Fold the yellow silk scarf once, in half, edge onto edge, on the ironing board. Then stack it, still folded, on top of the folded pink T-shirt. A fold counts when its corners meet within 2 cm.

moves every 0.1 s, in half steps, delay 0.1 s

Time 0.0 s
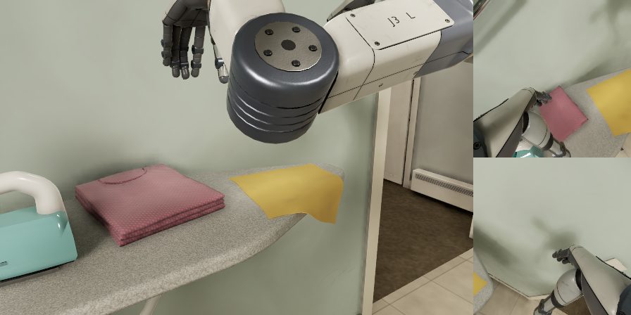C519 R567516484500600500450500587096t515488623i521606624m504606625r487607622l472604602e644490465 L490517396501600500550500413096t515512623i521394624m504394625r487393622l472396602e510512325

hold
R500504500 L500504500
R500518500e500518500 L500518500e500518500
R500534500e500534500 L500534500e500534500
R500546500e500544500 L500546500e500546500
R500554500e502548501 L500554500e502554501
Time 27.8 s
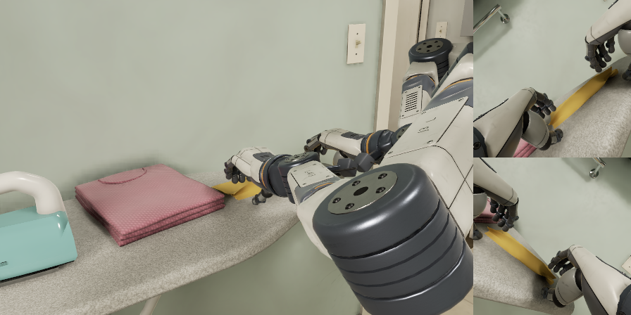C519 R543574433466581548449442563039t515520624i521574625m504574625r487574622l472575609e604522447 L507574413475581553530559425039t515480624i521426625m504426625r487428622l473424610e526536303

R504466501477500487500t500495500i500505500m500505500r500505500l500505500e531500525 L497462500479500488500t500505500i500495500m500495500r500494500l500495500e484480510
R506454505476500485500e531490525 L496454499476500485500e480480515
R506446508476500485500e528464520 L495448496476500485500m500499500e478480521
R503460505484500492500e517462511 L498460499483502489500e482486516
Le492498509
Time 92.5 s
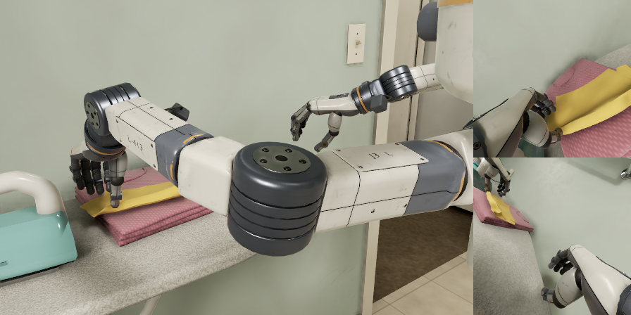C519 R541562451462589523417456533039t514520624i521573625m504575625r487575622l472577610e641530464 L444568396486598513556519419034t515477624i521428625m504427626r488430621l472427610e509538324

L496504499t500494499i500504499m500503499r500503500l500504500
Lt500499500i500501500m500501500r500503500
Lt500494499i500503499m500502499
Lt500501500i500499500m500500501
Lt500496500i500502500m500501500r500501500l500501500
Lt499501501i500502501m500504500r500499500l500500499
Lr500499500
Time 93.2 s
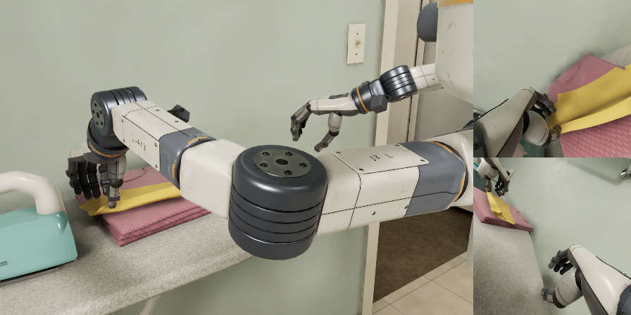C519 R541562451462589523417456533039t514520624i521573625m504575625r487575622l472577610e641530464 L443569395485598512560519422026t515472623i521431625m504430625r488434621l472432610e509538324

Lt500499500i500501500m500501500r500502500l500502500
Lt501492498i500503499m500502500r500504500l500503500
Lt500498500i500504500m500504500r500503500l500502500
L501500498t500499500i500502500m500501500r500503500l500503500
Lt499500501i500502500m500504500r500502500
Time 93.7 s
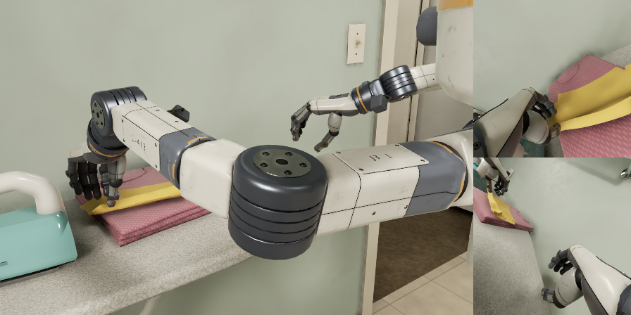C519 R541562451462589523417456533039t514520624i521573625m504575625r487575622l472577610e641530464 L443569395485598512560519422017t516467623i521435625m504435625r488437621l472435609e509538324

L503500497t500501500i501500500m500501500r500504500l500504500
L503500497t500496499i500502500
L503500497t500497500i500504500m500505500r500503500l500503500
L503500497r500505500l501505500
L504500495i500504500
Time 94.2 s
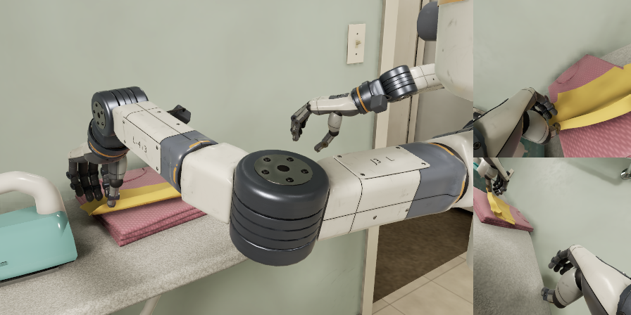C519 R541562451462589523417456533039t514520624i521573625m504575625r487575622l472577610e641530464 L443569395485598512560519422013t515466623i521438625m504438625r488441621l472439609e510540323

Lt500497500i500504500m500505500r500505500l500505500
L501500498i500504500m500505500r500505500l500505500
Lt500497500i500504500m500505500r500505500l500505500
Lt500497500i500504500m500505500r500505500l500505500
Lt500497500i500504500m500505500r500504500l500504500
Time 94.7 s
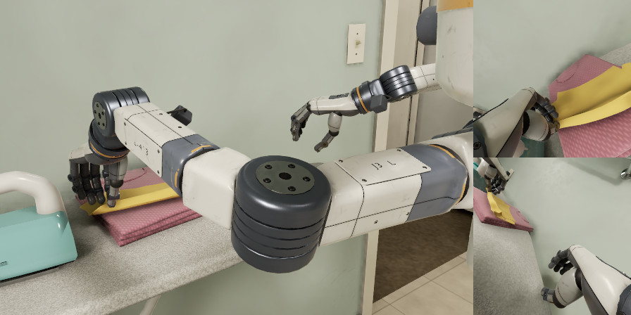C519 R541562451462589523417456534039t514520624i521573625m504575625r487575622l472577610e641530464 L444569394485598512560519422002t515463624i521444625m504446625r488449622l472447609e510541322

Lt500497500i500505500m500505500r500503500l500503500
Lt500497501i500505500m500504500
Lt500496500i500505499m500503500
Lt500495500i500505499
Lt500493500
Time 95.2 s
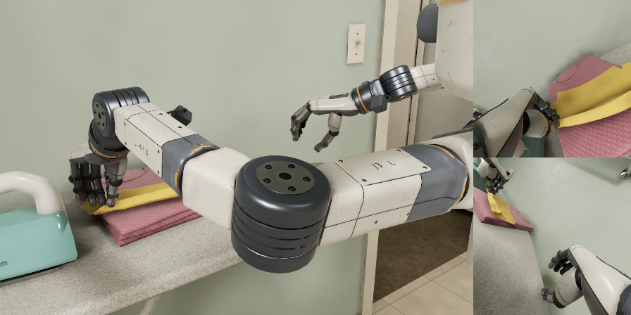C519 R541562451462589523417456534039t514520624i521573625m504575625r487575622l472577610e641530464 L444569394485598512560519422000t515460625i521450626m504452626r487453622l472451609e510541322

Lt500493499
L500502503498504496500t501493498i499504499m500502499
L499506507497510487500t501487495i499509497m501504498
L498506512496514486500t502482493i498512495m501505497e489468530
L497504516495516493500m501505497e492472529
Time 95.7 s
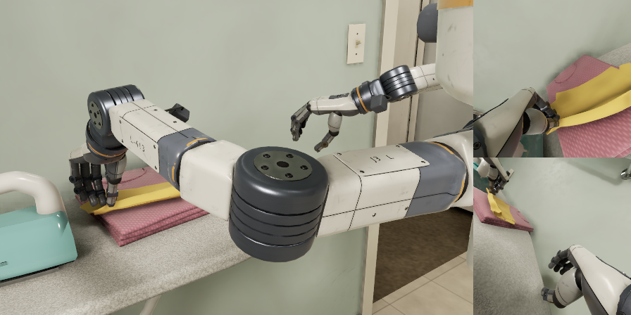C519 R541562451462589523417456533039t514520624i521573625m504575625r487575622l472577610e641530464 L444570395489599512558516420000t514458625i522450626m504453626r487453622l472451609e509537324

L500504518497516497500
L499498520497516497500
L499500520497516497500
L499500520497514500500
L500502518497512500500
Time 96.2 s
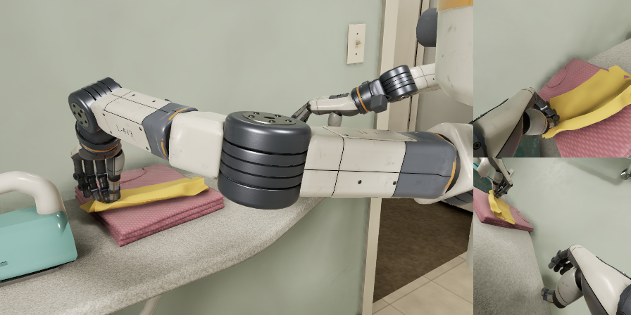C519 R541562451462589523417456534039t514520624i521573625m504575625r487575622l472577610e641530464 L444570399495599509546510412000t514456625i521450626m504453626r487453622l472451609e507530332

L500502518498514499500
L501500514
L501500506500504500500
Lt501500500i500500499m500497500r500496500l500497500
Li500500499l500496500
